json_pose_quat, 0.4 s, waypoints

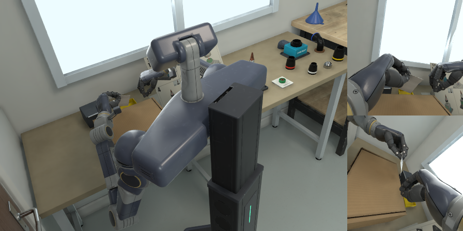R 462 -192 1030, 23 21 -95, 70 65 31, 0, tips 15 43 124, 24 51 125, 6 52 125, -10 41 61, -21 40 55. L 502 -66 1073, 22 -90 -37, -80 5 -60, 0, tips 15 -43 123, 24 -51 125, 6 -53 125, -10 -43 55, -22 -42 51. Base. Camera -434 565 1807, 55 -56 -62, -77 -63 -11
{"right": {"position": [0.462, -0.192, 1.030], "rotation": [0.062, 0.396, 0.905, 0.143], "gripper": 0.000, "thumb": [0.015, 0.043, 0.124], "index": [0.024, 0.051, 0.125], "middle": [0.006, 0.052, 0.125], "ring": [-0.010, 0.041, 0.061], "little": [-0.021, 0.040, 0.055]}, "left": {"position": [0.502, -0.066, 1.073], "rotation": [0.175, 0.437, -0.704, 0.532], "gripper": 0.000, "thumb": [0.015, -0.043, 0.123], "index": [0.024, -0.051, 0.125], "middle": [0.006, -0.053, 0.125], "ring": [-0.010, -0.043, 0.055], "little": [-0.022, -0.042, 0.051]}, "base": [0.000, 0.000, 0.000]}

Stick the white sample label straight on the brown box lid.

{"right": {"thumb": [0.016, 0.047, 0.123], "index": [0.022, 0.049, 0.124], "middle": [0.006, 0.051, 0.124], "ring": [-0.010, 0.041, 0.060]}, "left": {"position": [0.457, -0.065, 1.034], "rotation": [0.176, 0.438, -0.704, 0.531], "thumb": [0.017, -0.053, 0.120], "index": [0.022, -0.045, 0.123], "middle": [0.006, -0.049, 0.123], "ring": [-0.010, -0.043, 0.056], "little": [-0.021, -0.040, 0.052]}}
